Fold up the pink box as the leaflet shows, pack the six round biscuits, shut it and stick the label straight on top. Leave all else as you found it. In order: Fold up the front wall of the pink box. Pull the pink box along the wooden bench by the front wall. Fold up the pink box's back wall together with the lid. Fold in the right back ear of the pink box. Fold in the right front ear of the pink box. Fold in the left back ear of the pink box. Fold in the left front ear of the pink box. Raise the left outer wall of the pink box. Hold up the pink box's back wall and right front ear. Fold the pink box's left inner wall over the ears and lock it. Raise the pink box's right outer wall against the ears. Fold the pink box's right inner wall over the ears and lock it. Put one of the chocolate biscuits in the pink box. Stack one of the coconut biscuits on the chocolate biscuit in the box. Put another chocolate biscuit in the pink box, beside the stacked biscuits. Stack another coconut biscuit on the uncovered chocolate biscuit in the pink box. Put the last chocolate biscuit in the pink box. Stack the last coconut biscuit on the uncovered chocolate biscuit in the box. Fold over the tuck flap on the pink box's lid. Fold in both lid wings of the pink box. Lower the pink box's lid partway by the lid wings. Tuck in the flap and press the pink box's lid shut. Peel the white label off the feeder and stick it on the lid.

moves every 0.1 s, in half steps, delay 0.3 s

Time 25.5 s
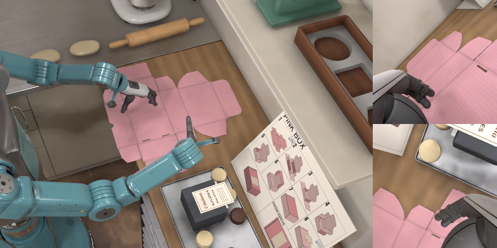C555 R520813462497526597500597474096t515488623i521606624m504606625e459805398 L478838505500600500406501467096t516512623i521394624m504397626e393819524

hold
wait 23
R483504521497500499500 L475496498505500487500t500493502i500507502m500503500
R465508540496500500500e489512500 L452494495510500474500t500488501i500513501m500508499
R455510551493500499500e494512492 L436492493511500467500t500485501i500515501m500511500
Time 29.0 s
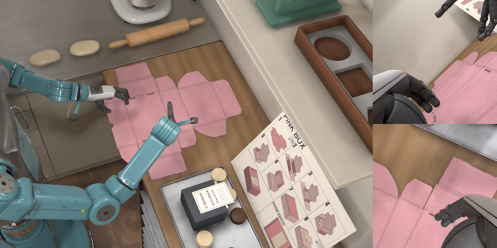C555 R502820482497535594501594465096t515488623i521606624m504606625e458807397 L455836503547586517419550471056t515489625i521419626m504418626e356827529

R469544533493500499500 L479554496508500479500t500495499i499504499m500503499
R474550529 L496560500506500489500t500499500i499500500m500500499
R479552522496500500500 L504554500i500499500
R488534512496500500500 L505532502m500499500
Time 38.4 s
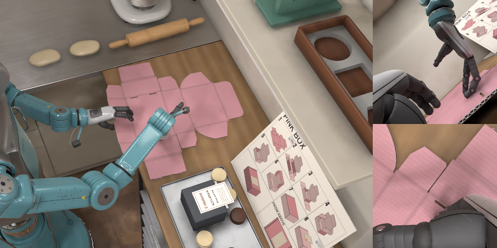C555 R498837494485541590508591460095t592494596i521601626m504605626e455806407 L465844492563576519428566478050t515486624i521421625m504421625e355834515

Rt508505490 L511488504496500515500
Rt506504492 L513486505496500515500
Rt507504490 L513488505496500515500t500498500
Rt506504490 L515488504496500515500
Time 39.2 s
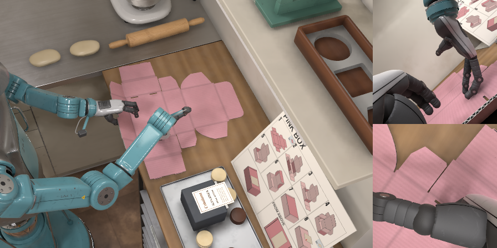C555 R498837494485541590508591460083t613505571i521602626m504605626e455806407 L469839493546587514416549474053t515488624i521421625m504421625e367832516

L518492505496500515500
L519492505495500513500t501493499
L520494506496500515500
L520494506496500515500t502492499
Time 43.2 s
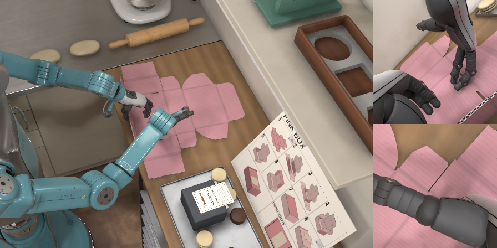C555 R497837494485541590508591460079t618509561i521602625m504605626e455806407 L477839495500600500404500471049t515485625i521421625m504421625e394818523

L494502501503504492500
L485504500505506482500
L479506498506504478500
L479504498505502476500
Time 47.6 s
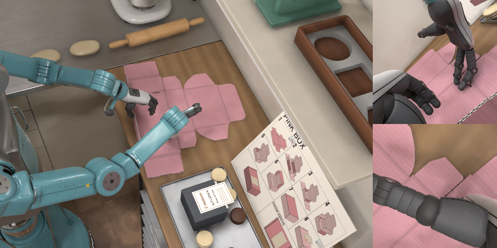C555 R504837495476542588511591460081t618509561i521604625m502605625e460794412 L482837497506600502404507474053t514488624i521421625m504421625e396816524

L522508506500500504500t502494500
L522510506500500504500t502493500
L519510505
L517510503t503493500
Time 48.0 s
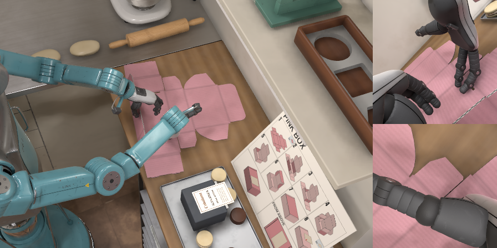C555 R504837495476541588511591460081t618509561i521604625m502605625e460794412 L487839499502600501403502474052t514488624i521421625m504421625e400814522

L510506502501498497500
L505504502t503493499
hold
hold
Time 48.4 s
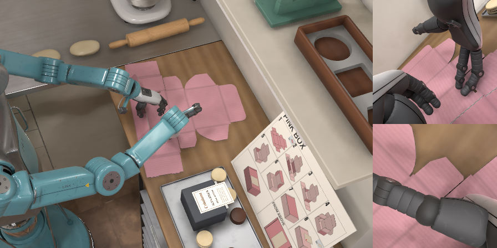C555 R504837495476541588511591460081t618509561i521604625m502605625e460794412 L489840499500600501403500475051t514487625i521421625m504421625e401813521

hold
hold
hold
hold
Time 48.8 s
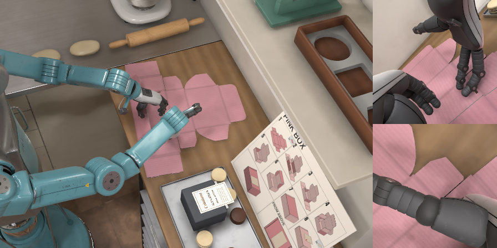C555 R504837495476541588511591460081t618509561i521604625m502605625e460794412 L490840499501600501403501474049t515485624i521421625m504421625e401813521

hold
Lt501496500
hold
hold
hold
hold
Lt501496500
hold
hold
hold
Lt501497500
hold
hold
hold
hold
Lt500497500
hold
hold
hold
L503502501
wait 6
L493496503499506498500
L485490505499510498500t501498499
L480488504501506497500
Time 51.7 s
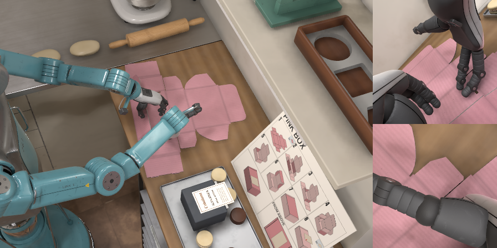C555 R504837495476541588511591460081t618509561i521604625m502605625e460794412 L490840499501600501403501474050t515485625i521421625m504421625e401813521

L478492501502502495500
L475494498501500493500t499498500
L474496496501500493500
L474500496502500495500
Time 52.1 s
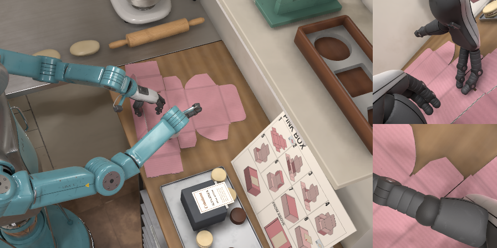C555 R504837495475541588511591460081t618509561i521604625m502605626e460794412 L485838499505600501403505478049t516485624i521421625m504421625e398815524

L476502495501500493500t498499500
L476504495502500490500
L476504495502500490500
L484502498501500493500
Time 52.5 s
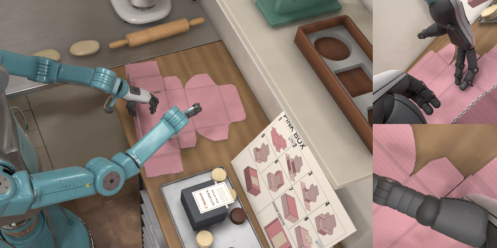C555 R504837495475541588511591460081t618509561i521604625m502605626e460794412 L480837498509600502403510478049t515484624i521421625m504421625e392818526

Lt500501500
hold
Lt501501500
hold
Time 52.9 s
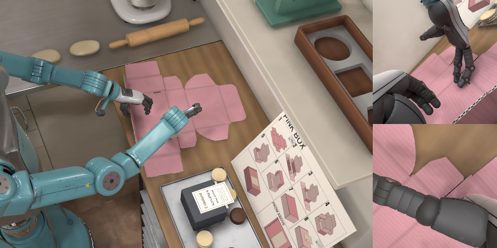C555 R504837495476541588511591460081t618509561i521604625m502605626e460794412 L477837498515599504404515478049t514484624i521421625m504421625e388820527

L507500501500500504500
L519500505498500510500
L529500507497500512500
L532500508498500510500
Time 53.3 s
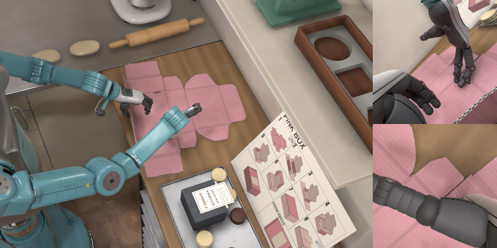C555 R504837495476541588511591460081t618509561i521604625m502605625e460794412 L477837498514599503403514478050t515486624i521421625m504421625e389819527

L532500508499500507500
L531502506499500507500
L529506507499500507500
L528508505499500507500t500496501
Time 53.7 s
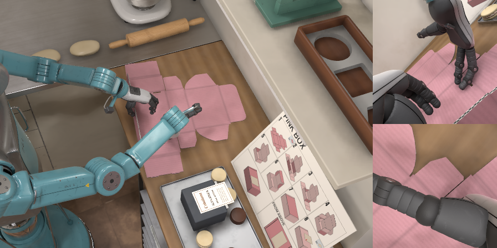C555 R504837495476541588511591460081t618509561i521604625m502605626e460794412 L483837499506600502403506478052t515488624i521421625m504421625e395816525

L527512506498500505500
L524512505
L519512505t501494500
L517512503500500496500t501494499
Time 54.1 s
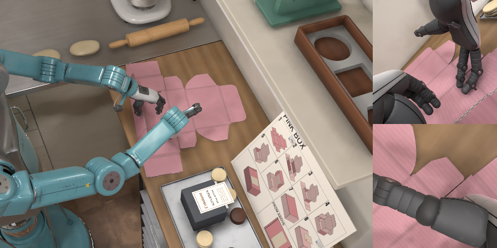C555 R504837495476541588511591460081t618509561i521604625m503605626e460794412 L489839500501600500402501478053t515489625i521421625m504421625e400813523

L517514503501500493500t501493499
L515514504501500493500t501493499
L515516504503500492500t502491499
L513520505503500492500
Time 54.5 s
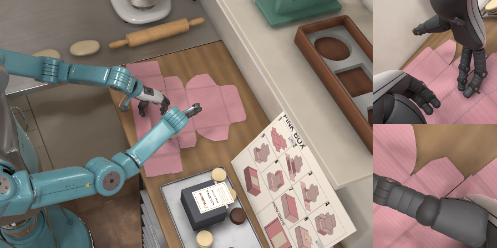C555 R504837495476541588511591460081t618509561i521604625m503605626e460794412 L492841501503600501402503478054t514489625i521421625m504421625e401813522

L510520502t503488500
Lt503485500
Lt504484500
Lt504482500
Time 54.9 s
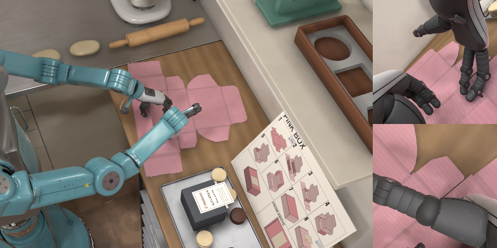C555 R504837495476541588512591461081t618509561i521604625m504606626e460794412 L494842501507600502403507479057t513492624i521421625m504421625e401813522

Lt504481499
L503516503t505480499
L499504503499502503500t505480499
L490494502497504508500t505479499e504490514
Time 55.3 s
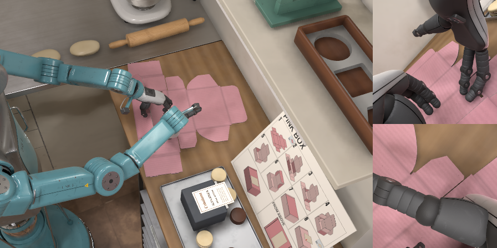C555 R504837495476541588512591461081t618509561i521604625m504606626e460794412 L494842501506600502402506479056t513491624i521421625m504421625e401813521

L487488501497504508500t505482499
L482486499
L479488496501500497500t502493499
L474490496502500495500t501498499
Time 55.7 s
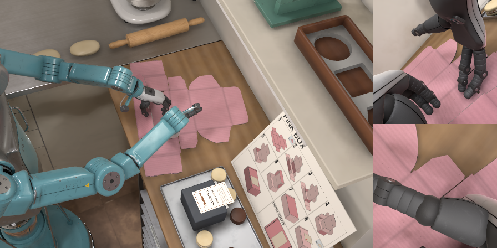C555 R504837495476541588512591460080t618509561i521604625m503605626e460794412 L491840501501600500402501481040t517476624i521421625m504421625e402812524

L470492496501500493500t500502500
L469494494501500493500t499505500
L467498495501500493500t498507501
L467500495502500490500t498508500
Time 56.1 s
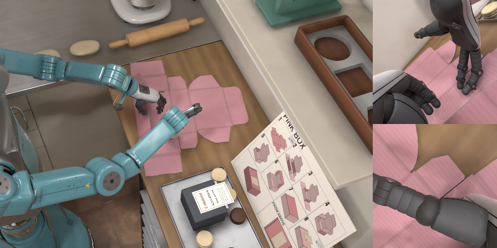C555 R504837495476541588512591461081t618509561i521604625m503605626e460794412 L486837500505600501402505481038t518473623i521421625m504421625e398814526

L467504495503500488500t498507500
L466506493502500486500t498506500
L467510495502500484500
L470512496502500484500
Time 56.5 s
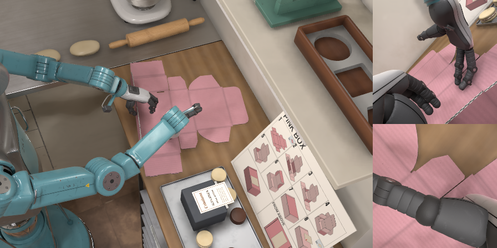C555 R504837495476541588512591461080t618509561i521604625m503605626e460794412 L480837499512599503403512481046t516482624i521421625m504421625e390818528

L481510497
hold
hold
hold
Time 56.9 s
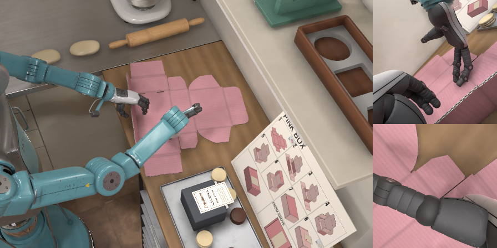C555 R504837495476541588512591460081t618509561i521604625m504605626e460794412 L474839498522597504404522482050t515485624i521421625m504421625e382822529

hold
L501502502
L501504502
hold
L501502502
hold
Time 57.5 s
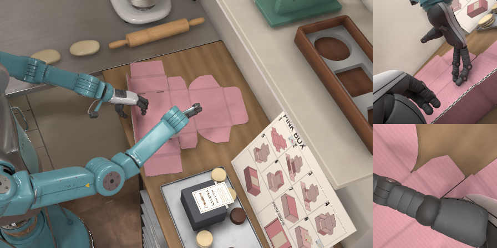C555 R504837495476541588512591460080t618509561i521604625m503605626e460794412 L474839498522598504404522482050t515485624i521421625m504421625e382822529

hold
L516492497499502507500
L533484494499504512500
L538482496498502514500
L536490502498502514500
L533496505498500514500
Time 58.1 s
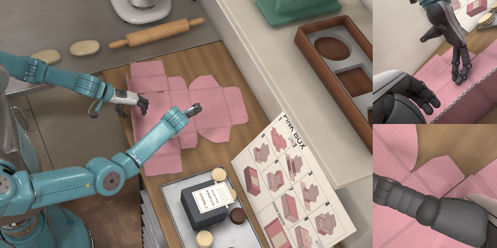C555 R504837495476541588512591460081t618509561i521604625m504605626e460794412 L476838498519598504403519482050t515485624i521421625m504421625e386820528

L533502505499500512500
L531504506500500509500
L528506505499500507500
L527508506498500505500
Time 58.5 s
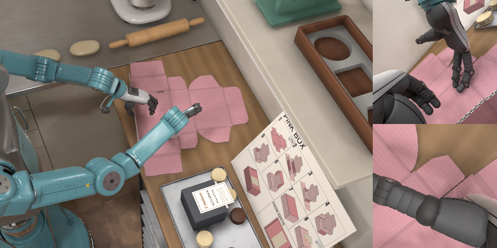C555 R504837495476541588512591460080t618509561i521604625m503605626e460794412 L483837498508600502402509483051t515487624i521421625m504421625e395816526

L524510505498500505500t501497500
L521512504
L519512505500500504500
L517512503t501496501
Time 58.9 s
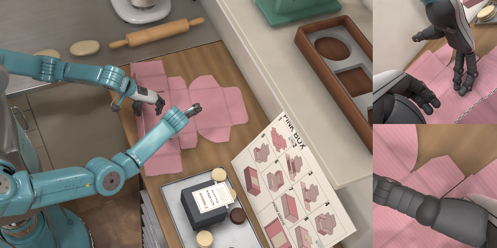C555 R504837495476541588512591460080t618509561i521604625m503605626e460794412 L488838499503600501401503483052t515488624i521421625m504421625e400813524

L514512502
hold
hold
hold
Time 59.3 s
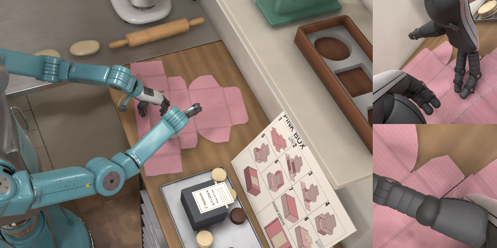C555 R504837495476541588512591460080t618509561i521604625m503605626e460794412 L491840499500600500401500483051t515487625i521421625m504421625e402812522

Lt500497499
hold
hold
hold
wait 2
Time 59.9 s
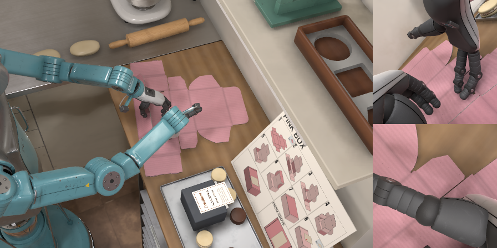C555 R504837495476541588512591461080t618509561i521604625m503605626e460794412 L492841500501600501401501483050t515486624i521421625m504421625e402812522

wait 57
Lt500498500
hold
hold
hold
hold
hold
hold
hold
Lt501497500
hold
hold
hold
hold
hold
Lt500497500
hold
hold
hold
hold
hold
hold
hold
hold
hold
hold
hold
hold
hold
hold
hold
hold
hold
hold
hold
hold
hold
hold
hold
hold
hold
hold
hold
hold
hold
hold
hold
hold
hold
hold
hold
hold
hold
Lt500497499
hold
hold
hold
hold
hold
L496496500t501497500
L487490499499500498500
L479488498500500496500t501497501
L476488495501500493500
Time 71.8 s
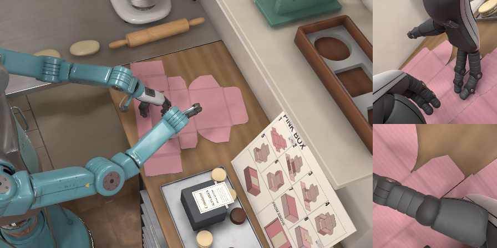C555 R504837495476541588512591461080t618509561i521604625m503605626e460794412 L492841499501600501401501483050t515486624i521421625m504421625e402812522

L473490494501500493500
L470492496501500493500t500498500e473512518
L467496495500500491500
L465498496501500488500
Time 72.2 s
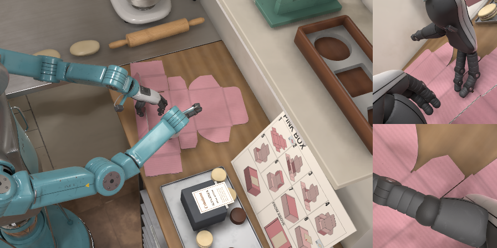C555 R504837495476541588512591461080t618509561i521604625m503605626e460794412 L487837499505600501402505483049t516484625i521421625m504421625e398814524

L465502496502500486500
L468506497502500486500t499501500
L479508496t499502500
L493504499501500497500
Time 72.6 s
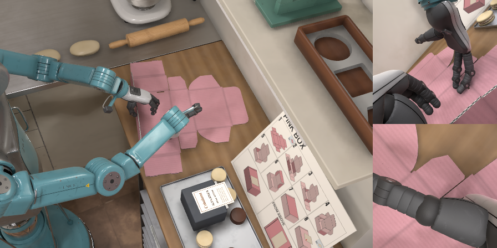C555 R504837495476541588512591460080t618509561i521604625m503605626e460794412 L481837498512599502402513483048t516483625i521421625m504421625e390818528

Lt500502500
hold
hold
R503488492t482488528i500495501m501495500 L496504500499500498500t500495500i500505500m500504501
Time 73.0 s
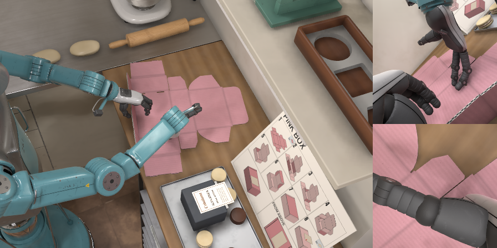C555 R504837495476541588512591461080t618509561i521604625m503605626e460794412 L477837497518598504403518483050t515485625i521421625m504421625e387820528

R510468483503502501500t455483550i500489501m501490500 L491506500500500496500
R520460471t425488556i500490500m501488500 L487508499502500495500t500495500i500505500m500505500
R525468463503502501500t413501538i500494499m500489500 L488506499502500495500t500495500i500505500m500506500
R532478458503502501500i500494499m500488500 L488508499500500496500t500496500i500505500m500505500
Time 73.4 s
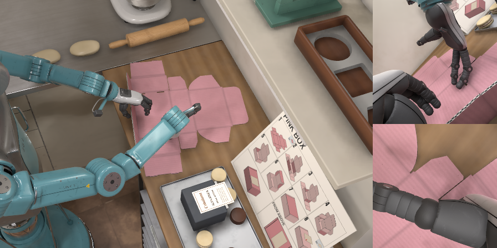C555 R505834493476541588511591461087t602498587i521598627m504602625e461794410 L476838497519598503403519483044t515482625i521424625m504424626e385820529

R535488456t468509504i500490500m500488500 L489508500499500494500i500502500m500501500
R536496453503502501500t491510500i500489500m500488500 L489506500499500494500t501486497i500509498m500504498
R534504454t498510500i500496500m500495500 L489506500502500495500t500497499i500502499m500502499
R534512454t499509500i500496500m500496500 L493504499t501490498i500507499m500505499
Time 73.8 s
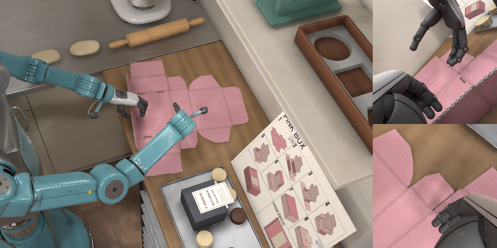C555 R511829485477539589510592462073t517499625i521588626m504587626e464793405 L474839497523597504404524483034t515478625i521429625m504429626e381822529

R533516457502502499500t500501500i500499500m500499500 Lt499506501i500496501m500499501
R533520457t500506500i500492499m500495499 Li500497501
R528524459t500500499i500498500m500499500
R517516475500502500500t500503500
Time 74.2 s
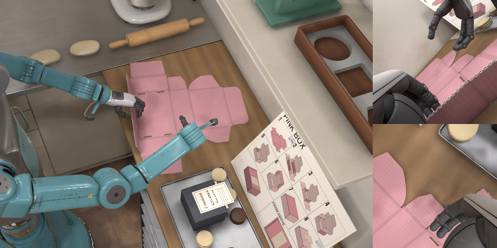C555 R519831476478538590510592463056t515509625i521581626m504580626e466792401 L473840497526597505405526484022t516470623i521434624m504432624e379823529

R507506490t500502500i500501500m500501500
Rt501514499i500492499m500496499
R500500500500500500500t500502500i500501500m500501500
Rt499500500m500501500
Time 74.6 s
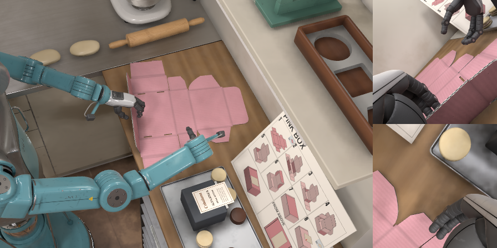C555 R523834470479538590509593464052t515511625i521578626m504579625e467791399 L473840497525597505405526484031t515476624i521431625m504430625e379823529

Rt499496500
hold
Rt500499500
hold
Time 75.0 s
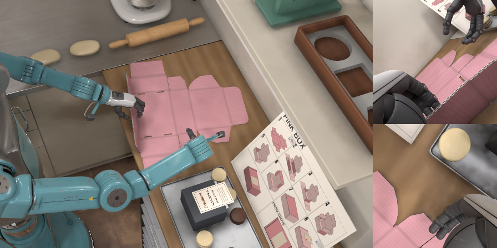C555 R523834470479538590509593464049t515515624i521579626m504579625e467791399 L473840497525597505405526484031t515476624i521431625m504430625e379823529

hold
Lt500495500i500504500m500505500
hold
Li500504500m500505500
Lt500496500i500505500m500505500
Lt500496500m500505500
Li500505500m500505500
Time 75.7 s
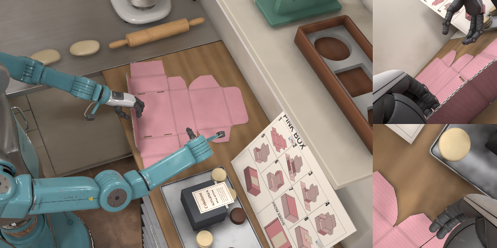C555 R523834470479538590509593464050t515514625i521579626m504579625e467791399 L473840497525597505405526484022t515472624i521435625m504435625e379823529

Lt500496500i500505500m500505500
Lt500496500i500505500m500505500
Lt500496500i500505500m500505500
Lt500496500i500505500m500505500
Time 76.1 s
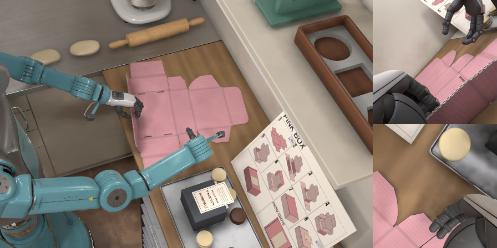C555 R523834470479538590509593464050t515514625i521579626m504579625e467791399 L473840497525597505405526484013t515468624i521440625m504440625e379823529

Lt500496500i500505500m500505500
Lt500496500i500505500m500505500
Lt500496500i500504500m500501500
Lt500495498i500503498m500502498
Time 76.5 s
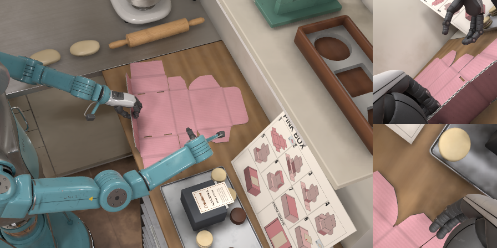C555 R523834470479538590509593464050t515514625i521579626m504579625e467791399 L473840497525597505405526484003t515463624i521446626m504446626e379823529

Lt502485494i499509495m500505496
Lt503477489i498514492m501508495
Lt503476489i498515493m501508496
hold
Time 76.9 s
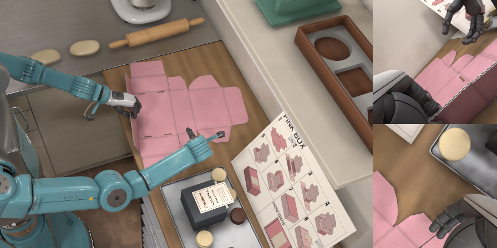C555 R523834470479538590509593464050t515514624i521579626m504579625e467791399 L473840497525597505405526484000t515462624i521448625m504448625e379823529

Lm500508496
Li503515493
hold
hold
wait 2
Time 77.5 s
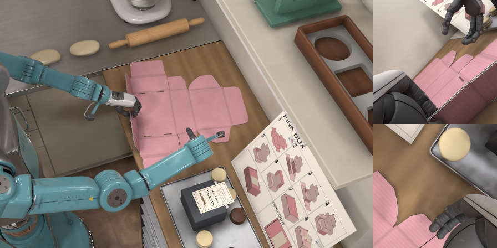C555 R523834470479538590509593464050t515514625i521579626m504579625e467791399 L473840497526597505405526484000t514461623i517449624m504448625e379823529

L490500491500496500500
L478500486500492500500
L473498479500492500500
L472498482500492500500
L473500484500492500500
L473500484500492500500
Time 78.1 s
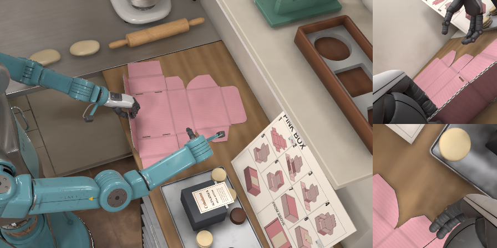C555 R523834470479538590509593464050t515514624i521579626m504579625e467791399 L470840495526597506405526481000t514461623i517449624m504448625e377825527

L474500481500492500500
L474500481500490500500e494508485
L474500481500490500500t503477490
L474498481500492500500
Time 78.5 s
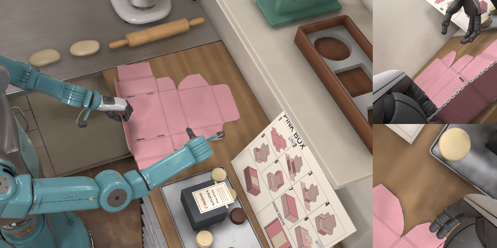C555 R523834470479538590509593464050t515514625i521579626m504579625e467791399 L464840491525596507407526475000t514461623i517449624m504448625e375827524

L474500481498492501500
L474500481499492503500
L474500481501492502500
L476500485500492500500
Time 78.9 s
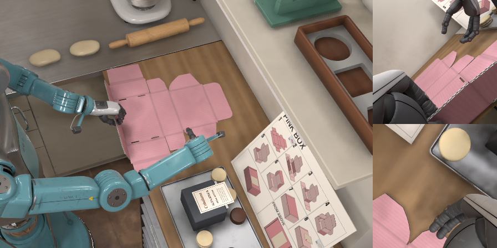C555 R523834470479538590509593464050t515514625i521579626m504579625e467791400 L458840487525596508409526469000t514461623i517449624m504448625e373829521

L484500489500494500500
hold
hold
hold
